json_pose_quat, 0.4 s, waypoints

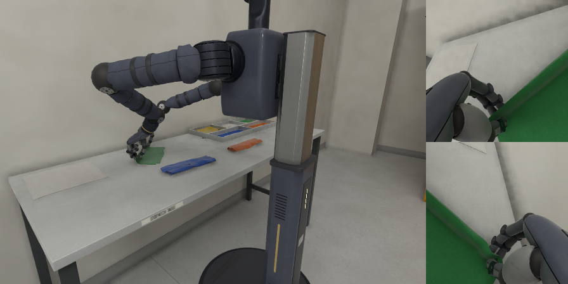R 673 55 828, 0 -1 -100, 61 79 -1, 5, tips 16 39 123, 23 60 125, 6 59 124, -10 41 59, -22 41 53. L 537 197 830, -1 -1 -100, -81 -59 1, 5, tips 16 -40 123, 23 -60 125, 6 -60 124, -10 -42 59, -22 -41 53. Base. Camera -390 779 1211, 61 -74 -29, -77 -64 0
{"right": {"position": [0.673, 0.055, 0.828], "rotation": [0.001, 0.324, 0.946, -0.008], "gripper": 0.005, "thumb": [0.016, 0.039, 0.123], "index": [0.023, 0.060, 0.125], "middle": [0.006, 0.059, 0.124], "ring": [-0.010, 0.041, 0.059], "little": [-0.022, 0.041, 0.053]}, "left": {"position": [0.537, 0.197, 0.830], "rotation": [0.006, 0.891, -0.455, -0.004], "gripper": 0.005, "thumb": [0.016, -0.040, 0.123], "index": [0.023, -0.060, 0.125], "middle": [0.006, -0.060, 0.124], "ring": [-0.010, -0.042, 0.059], "little": [-0.022, -0.041, 0.053]}, "base": [0.000, 0.000, 0.000]}

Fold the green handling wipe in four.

{"right": {"position": [0.669, 0.047, 0.853], "rotation": [0.002, 0.328, 0.945, 0.001], "gripper": 0.035, "thumb": [0.015, 0.022, 0.124], "index": [0.024, 0.071, 0.126], "middle": [0.007, 0.072, 0.125], "ring": [-0.010, 0.040, 0.066], "little": [-0.021, 0.039, 0.059]}, "left": {"position": [0.529, 0.193, 0.852], "rotation": [-0.004, 0.891, -0.455, 0.001], "gripper": 0.035, "thumb": [0.015, -0.023, 0.124], "index": [0.024, -0.071, 0.125], "middle": [0.006, -0.071, 0.125], "ring": [-0.010, -0.040, 0.066], "little": [-0.021, -0.039, 0.059]}}
